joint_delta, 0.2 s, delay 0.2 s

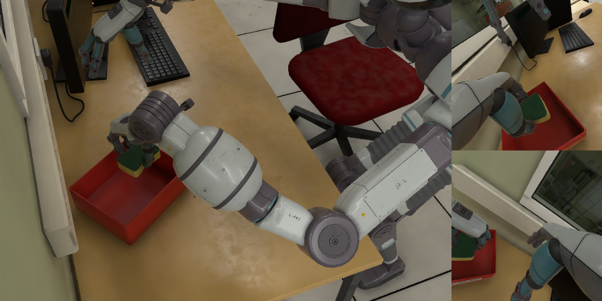R joints 115 46 -53 100 -121 95 -137, 833 -236 306, 0 0 -100, 100 0 0, 119, tips 21 -14 152, 30 130 154, 6 130 155. L joints 101 17 -44 84 65 -85 -10, 853 -50 167, -1 0 -100, -50 86 0, 43, tips 21 -26 154, 30 -89 155, 5 -89 155. Torso joints 285. Camera 944 791 1105, -24 -62 -75, -94 35 1

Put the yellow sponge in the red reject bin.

L491488493458470536494485t500494499i500503500m500504499
